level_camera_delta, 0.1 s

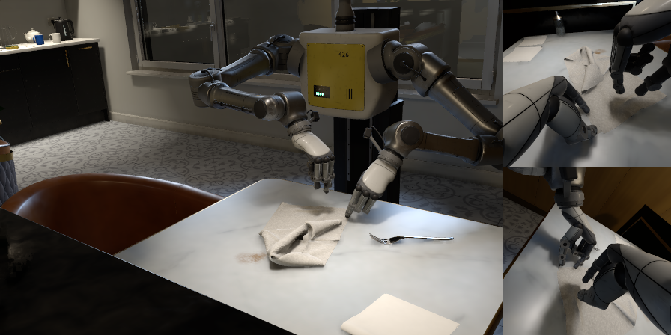R 155 513 1291, 1 100 -2, 54 -2 -84, 6, tips 16 35 134, 18 67 137, 7 47 78, -11 44 69. L 230 568 1258, -39 87 30, 45 -10 89, 15, tips 15 -30 134, 16 -75 136, 7 -47 80, -11 -43 72. Camera 588, -2 33 94, 100 6 0

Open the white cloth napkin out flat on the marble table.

R507506498500500500517t498488500i498511499m500500502r500499502 L496494498498494501501t500501500i500501500m500500499r500501500
